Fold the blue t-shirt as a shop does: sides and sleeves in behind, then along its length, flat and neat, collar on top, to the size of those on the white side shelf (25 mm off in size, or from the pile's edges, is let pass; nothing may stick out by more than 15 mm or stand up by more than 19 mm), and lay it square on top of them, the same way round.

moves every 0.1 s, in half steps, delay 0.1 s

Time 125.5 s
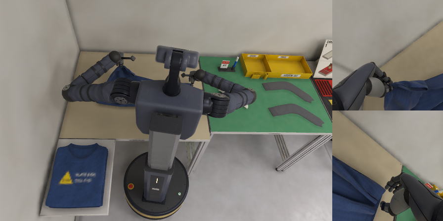C556 R574814524500600500497500600035t515522624i521572625m504572626r487572622l472574609e642758455 L453785533500599511502511401000t514462625i521448626m503449625r487453622l472451610e397757445

R501494502 L495482557510500500500
L494488558508500502500
R501496502 L494492558507498500500
R501494502 L495498557509498499500
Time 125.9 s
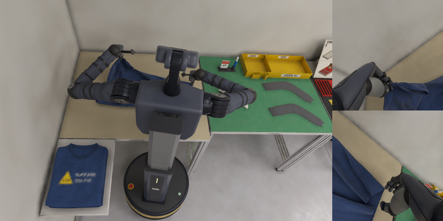C556 R574813524500600500497500600035t515522624i521572625m504572626r487572622l472574609e642757455 L451781546500599517502517401000t514462625i521448626m503449625r487453622l472451610e402761453

R501494502 L497500556510500500500
R500494500 L495502552508500502500
R500494500 L495502552508500502500
R500496500 L495504552508500502500
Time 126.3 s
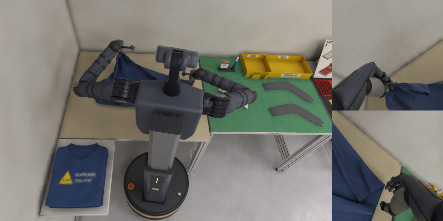C556 R574811525500600500497500600035t515522624i521572625m504572626r487572622l472574609e642757455 L450781559499597523503523403000t514462625i521448626m503449625r487453622l472451610e407764460

R500496500 L495506552509500499500
R503496501 L495508549509500499500
R503496501 L496508547507500500500
R500496500 L496508544507500500500
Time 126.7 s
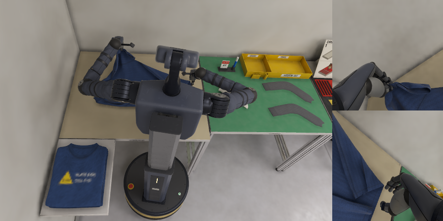C556 R575811525500600500497500600035t515522624i521572625m504572626r487572622l472574609e643756455 L449783570500596528503528404000t514462625i521448626m503449625r487453622l472451610e412767465

R500496500 L497510541507500500500
R500496500 L497512538506500501500
R500496500 L495512535506500501500
R500496500 L497512531506500501500
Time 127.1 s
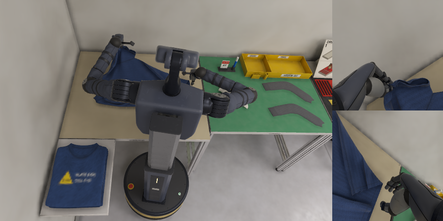C556 R575810525500600500497500600035t515522624i521572625m504572626r487572622l472574609e643756455 L449785580500595532502532405000t514462625i521448626m503449625r487453622l472451610e417768470

L498510526506498501500
L499506513
L498500504
hold
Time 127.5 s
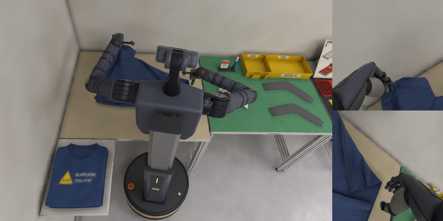C556 R575809525500600500497500600035t515522624i521572625m504572626r487572622l472574609e643756455 L448787584499594534503534406000t514462625i521448626m503449625r487453622l472451610e420769472

hold
hold
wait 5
R488502501
R477506501
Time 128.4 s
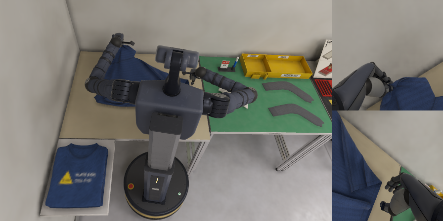C556 R574809525500600500498500600035t515522624i521572625m504572626r487572622l472574609e643756455 L448787584499594535503535406000t514462625i521448626m503449625r487453622l472451610e420769472

R468512503503500501500
R465514502
R463516503503500501500
R462520505
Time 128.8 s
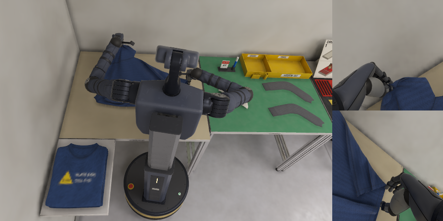C556 R566813526500600502497498600035t515522624i521572625m504572626r487572622l472574609e637760459 L448787584499594535503535406000t514462625i521448626m503449625r487453622l472451610e420769472

R462524505503500501500
R463526503e471516515
R463528503502500499500e470516516
R465528505e469520514
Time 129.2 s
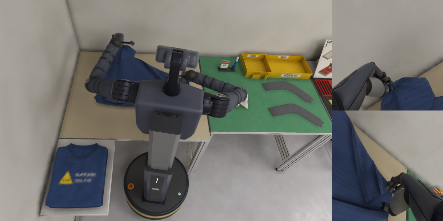C556 R559817527500600503497497600035t515522624i521572625m504572626r487572622l472574609e632763461 L448787584499594535503535406000t514462625i521448626m503449625r487453622l472451610e420769472

R472530502e474520508
R481530501e481516504
R490528500
R494524499
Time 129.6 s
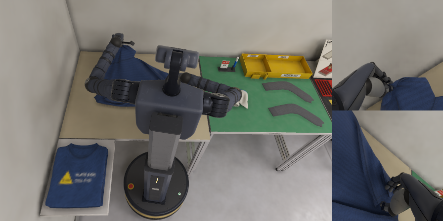C556 R553824527500600503497497600035t515522624i521572625m504572626r487572622l472574609e626767464 L448787584499594535503535406000t514462625i521448626m503449625r487453622l472451610e420769472

R498514501
R500504500
hold
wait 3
R500506500
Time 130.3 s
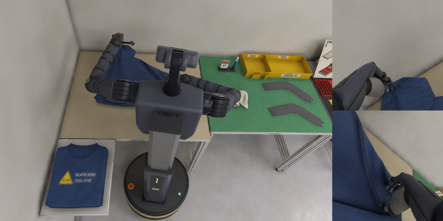C556 R553827527500600503497497600035t515522624i521572625m504572626r487572622l472574609e625769463 L448787584499594535503535406000t514462625i521448626m503449625r487453622l472451610e420769472

R500514500
R500516500
R500514500
R500512500
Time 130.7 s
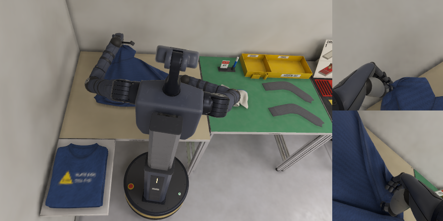C556 R553829527500600503498497600035t515522624i521572625m504572625r487572622l472574609e625770463 L448787584499594535503535406000t514462625i521448626m503449625r487453622l472451610e420769472

R500508500
R500506500
R500508500m500501500
R500508500
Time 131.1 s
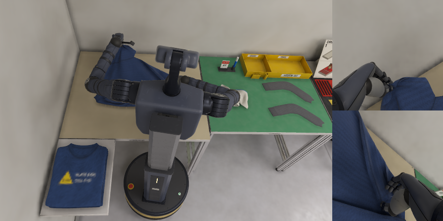C556 R553831527500600503497497600035t515522624i521572625m504571625r487572622l472574609e624771462 L448787584499594535503535406000t514462625i521448626m503449625r487453622l472451610e420769472

Ri501500500m500502500r501501500
hold
Rm500501501r500499500l500499500
Rt501504500i500498500r500494500l500495500
R502506499500500500500t501510498i500495499m500498500
Rt502517496i499492498m500497499r500495500l500496500
Rt502517496i499491498m500496499r500497500l501497500
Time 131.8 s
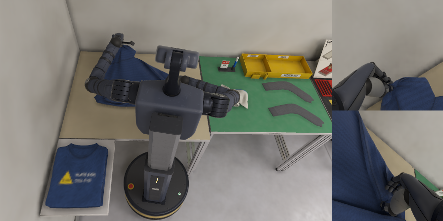C556 R553831527500600504498496600032t515524624i521571625m504571625r488568622l472570609e624771462 L448787584499594535503535406000t514462625i521448626m503449625r487453622l472451610e420769472

R500506500500500500500m500496499
R501506497t500506499i500494499m500496500r500497500l500497500
R501506497500500500500m500497500r500497500l500497500
R501506497t500503500i500495500m500497500r500497500l500497500
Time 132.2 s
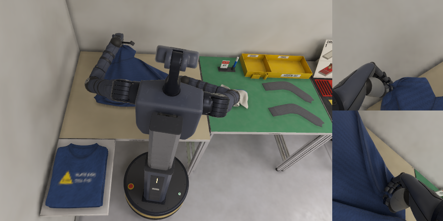C556 R553831528500600504498496600010t517540620i520564624m504566624r488565622l473567609e624771462 L448787584499594535503535406000t514462625i521448626m503449625r487453622l472451610e420769472

R501508497500500500500t500503500i500495500m500497500r500497500l500497500
Rt500503499i500494499m500497500r500497500l500497500
R501508494500500500500t500504499i500494499m500496500r500496500l500497500
Ri500494499l500497500
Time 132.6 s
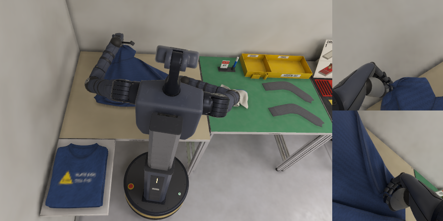C556 R553831528500600505498495600004t516543620i520561624m504563624r488562622l472563609e624771462 L448787584499594535503535406000t514462625i521448626m503449625r487453622l472451610e420769472

Rm500497499r500497500
Rt500504499i500493498m500497499l500498500
Rr500498500
R501508494500500500500i500493498m500497500
Rt500504499r500498500l500499500
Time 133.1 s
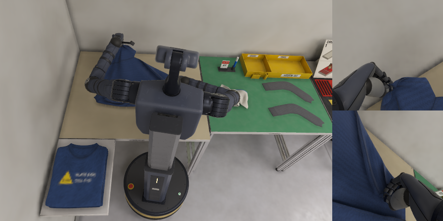C556 R553831528500600506498494600001t516544621i521560624m504560624r488558622l472560609e624771462 L448787584499594535503535406000t514462625i521448626m503449625r487453622l472451610e420769472

R501510494i500493498m500497500
Rt500505498i500493498l500498500
R501508494i500492498m500497499r500498500
Rt500506498
hold
Rl500499500
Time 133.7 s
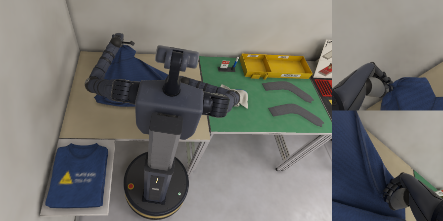C556 R553831528500600507498493600000t517544621i521559625m504558624r488555622l472557609e625772461 L448787584499594535503535406000t514462625i521448626m503449625r487453622l472451610e420769472

R499508496500500500500i499491497m500497499r500499499
hold
hold
R501508494497500499500
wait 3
R501504497
R501498497
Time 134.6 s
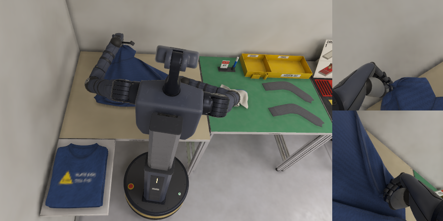C556 R553831528500600508498492600000t516544621i521559625m504558624r488554621l472556609e625772461 L448787584499594535503535406000t514462625i521448626m503449625r487453622l472451610e420769472

R501492497t500507497
R503488501
R504482502m500497499
R506478505
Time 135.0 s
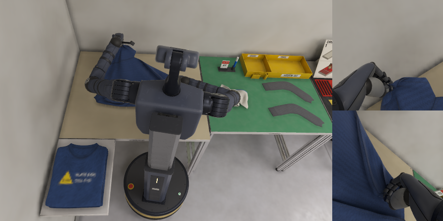C556 R553829528500600507498493600000t516544621i521558625m504558624r488554621l472556609e625771461 L448787584499594535503535406000t514462625i521448626m503449625r487453622l472451610e420769472

R507474510r500499500l500499500
R507474510
R505484507
hold
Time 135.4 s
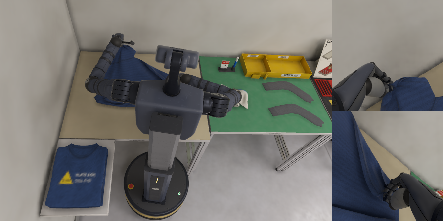C556 R555824529500600507498493600000t516544621i521558625m504557624r488554621l472556609e626769462 L448787584499594535503535406000t514462625i521448626m503449625r487453622l472451610e420769472

hold
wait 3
R503490505500502500500 L501504504
R507480510 L500510507
R511474512500504500500 L502514511502502499500
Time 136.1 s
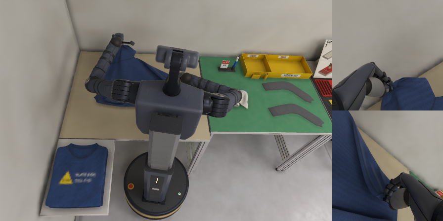C556 R555823530500600507498493600000t516544621i521558625m504557624r488553621l472555609e627768463 L448787584499594535503535406000t514462625i521448626m503449625r487453622l472451610e420769472

R513472515 L501514512503502501500
R514472517502504499500 L499516513503500501500
R515474519502506499500e504482509 L500518514503500501500
R516474523501506502500e505480511 L500520514503500501500
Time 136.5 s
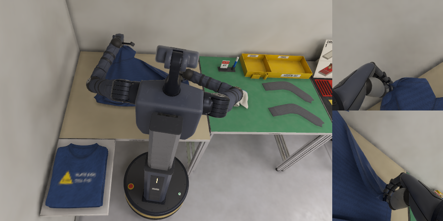C556 R558817533500600507501493600000t516544621i521558625m504557624r488553621l472555609e628766464 L448791587499593536502536407000t514462625i521448626m503449625r487453622l472451610e422770473

R515478526501506502500 L500520514504500499500
R517484527502508499500 L500522514
R518488529502508499500 L500524514
R520494532503510501500 L500524517503500501500
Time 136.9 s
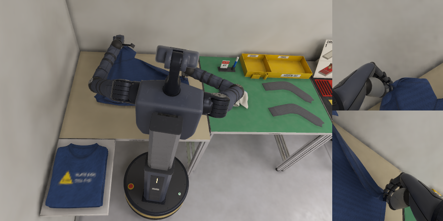C556 R561812539501600508506492599000t516544621i521558625m504557624r488553621l472555609e628763466 L448795590500593538502538407000t514462625i521448626m503449625r487453622l472451610e424772474

R521496537504510499500 L501526516
R521496541504512499500 L500526514503500501500
R521496544504512499500 L500526514503500501500
R521496544504512499500 L500526514503500501500
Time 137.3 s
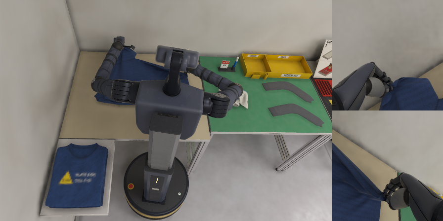C556 R566811547501599511514489598000t516544621i521558625m504557624r488553621l472555609e626762468 L448801594499592539502539408000t514462625i521448626m503449625r487453622l472451610e428773476

R520498542504512499500 L499526513503500501500
R516500540504512499500e483492517 L501526512
R512502538503510498500 L501528512
R509508535503510498500 L500528510
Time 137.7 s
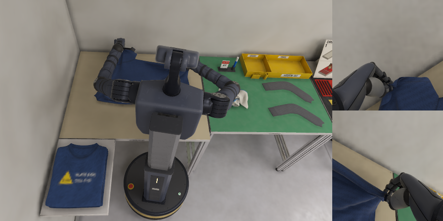C556 R570811557503599513523486596000t515545621i521558625m504555623r488553621l472555609e622761471 L449807597499592540502540408000t514462625i521448626m503449625r487453622l472451610e431774477

R509514535506510498500 L500528510503500501500
R508520533506510498500 L501524509
R506524530504510499500 L500524507
R507526527504508499500 L500524507
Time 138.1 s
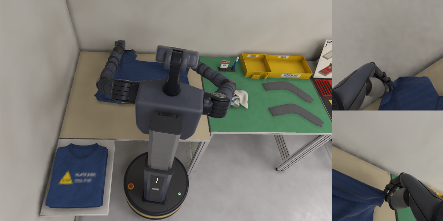C556 R572814565505599516530483594000t514545621i521557625m504555623r488553621l472555609e617762474 L448813599499591541502541409000t514462625i521448626m503449625r487453622l472451610e434775479

R504526527503508498500 L502522506
R504526524503508498500 L502520506
R502526520503506501500 L501520504
R503524518503506501500 L499518503502500499500
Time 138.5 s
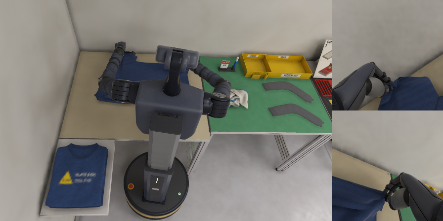C556 R573820571507598518536481591000t513545621i521557624m504555623r488553621l472555609e610764476 L449818601499591541502541409000t514462625i521448626m503449625r487453622l472451610e437775480

R501520516502506499500 L499514503
R501512509502504499500 L499508503
hold
hold
